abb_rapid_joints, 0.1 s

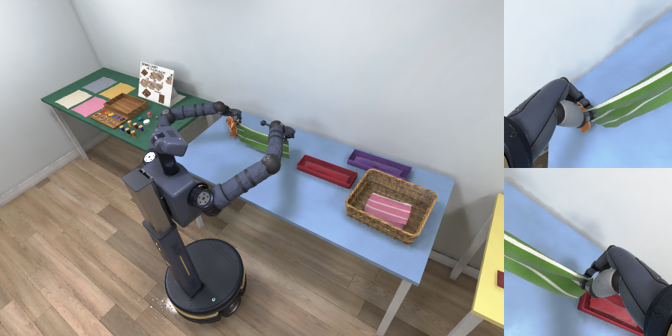R joints 113 28 -114 72 87 -50 44, 720 -147 182, 8 5 -100, 99 11 9, 0, tips 15 37 125, 17 51 126, 7 45 63, -10 43 56, -22 42 51. L joints 107 40 -100 87 69 -66 59, 678 210 181, 9 -3 -100, -99 -12 -8, 0, tips 15 -39 125, 16 -53 126, 7 -45 63, -10 -43 56, -22 -42 51. Torso joints 578. Base. Camera -381 -1072 1336, 48 55 -69, 68 -72 -10
T_ROB_R: MoveAbsJ [112.8,28.0,-113.8,72.2,87.1,-49.7,43.8], vmax, fine, tool0;
T_ROB_R: g_MoveTo 0.0;
T_ROB_R: Set_thumb [15.3,36.9,124.6];
T_ROB_R: Set_index [16.6,51.4,125.6];
T_ROB_R: Set_middle [6.6,45.0,62.5];
T_ROB_R: Set_ring [-10.2,42.7,55.7];
T_ROB_R: Set_little [-22.0,42.1,50.7];
T_ROB_L: MoveAbsJ [106.9,40.4,-99.9,86.5,69.0,-66.1,59.4], vmax, fine, tool0;
T_ROB_L: g_MoveTo 0.0;
T_ROB_L: Set_thumb [14.7,-39.0,125.0];
T_ROB_L: Set_index [16.3,-53.1,125.7];
T_ROB_L: Set_middle [6.7,-45.3,62.6];
T_ROB_L: Set_ring [-9.7,-42.6,56.0];
T_ROB_L: Set_little [-21.9,-41.9,50.7];
Set_torso [577.6];
Set_base [0.0,0.0,0.0];

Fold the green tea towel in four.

T_ROB_R: MoveAbsJ [113.0,27.8,-113.5,71.8,87.4,-49.9,43.5], vmax, fine, tool0;
T_ROB_R: Set_thumb [16.1,48.5,121.1];
T_ROB_R: Set_index [18.6,39.2,121.1];
T_ROB_R: Set_middle [6.6,44.8,63.1];
T_ROB_R: Set_ring [-10.2,42.6,55.7];
T_ROB_R: Set_little [-21.5,42.1,50.6];
T_ROB_L: MoveAbsJ [107.5,40.0,-100.1,86.0,69.2,-66.3,59.0], vmax, fine, tool0;
T_ROB_L: Set_thumb [15.9,-53.2,120.4];
T_ROB_L: Set_index [18.2,-40.9,121.1];
T_ROB_L: Set_middle [6.7,-44.5,63.2];
T_ROB_L: Set_ring [-9.8,-42.8,55.9];
T_ROB_L: Set_little [-21.3,-41.1,51.5];
Set_base [0.1,0.0,0.0];
